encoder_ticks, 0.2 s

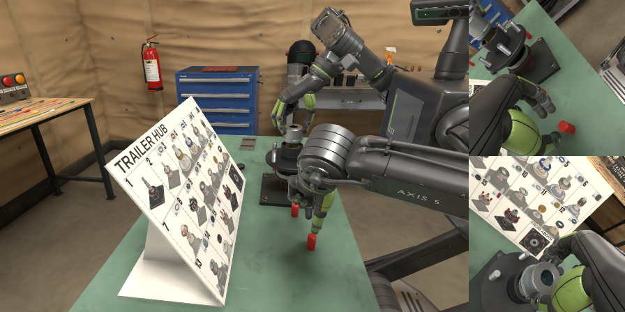R joints 130 6 -97 105 -89 79 -88, 388 86 193, 0 -1 -100, 99 14 -1, 39, tips 15 20 124, 24 73 125, 6 74 125, -10 42 56, -22 42 51. L joints -39 99 42 112 131 -73 -66, 347 306 77, 0 0 -100, -2 100 0, 26, tips 15 -26 124, 23 -67 125, 6 -67 125, -10 -40 66, -21 -39 60. Torso joints 322. Base. Camera 428 748 423, 16 -89 -43, -99 -17 -2
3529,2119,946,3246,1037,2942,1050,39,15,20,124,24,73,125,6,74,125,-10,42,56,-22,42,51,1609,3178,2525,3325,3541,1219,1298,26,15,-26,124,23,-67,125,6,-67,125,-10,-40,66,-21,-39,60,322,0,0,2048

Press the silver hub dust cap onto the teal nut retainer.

3520,2117,938,3257,1023,2934,1065,24,19,59,110,22,53,119,5,54,117,-10,42,57,-21,42,51,1609,3178,2525,3325,3541,1219,1298,26,15,-26,124,23,-67,125,6,-67,125,-10,-40,66,-21,-39,60,322,0,0,2048
